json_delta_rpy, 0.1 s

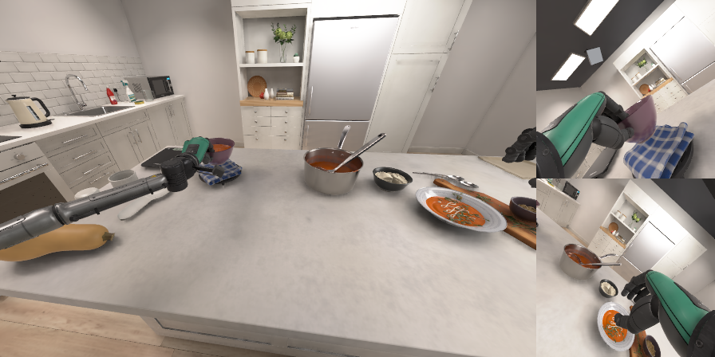R 467 -392 250, 41 8 -91, 90 14 42, 35, tips 15 22 125, 21 72 126, 4 73 125, -12 73 122, -28 74 109. L 714 292 132, 77 8 -64, -64 -3 -77, 0, tips 15 -36 124, 21 -50 125, 4 -51 124, -12 -57 122, -27 -63 109. Camera 151 12 403, 84 11 -53, 12 -99 -2

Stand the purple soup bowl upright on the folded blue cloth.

{"left": {"position": {"x": 0.6, "y": 0.7, "z": -5.0}}}
